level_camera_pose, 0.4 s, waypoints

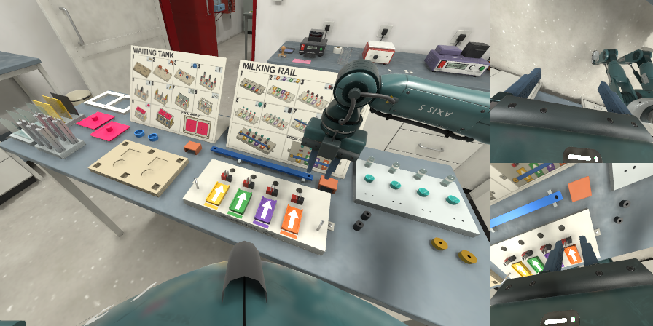R 180 338 310, 0 100 1, 88 1 -48, 32. L -472 267 106, 0 100 0, 98 0 -19, 110. Base. Head 0 45. Camera 473, 0 71 70, 100 0 0
R545584327500600501588501452032 L382567277500600500598500481110 B500500500 E500500

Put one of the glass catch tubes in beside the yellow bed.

R563581337500600500569500427032 L382567277500600500598500480110
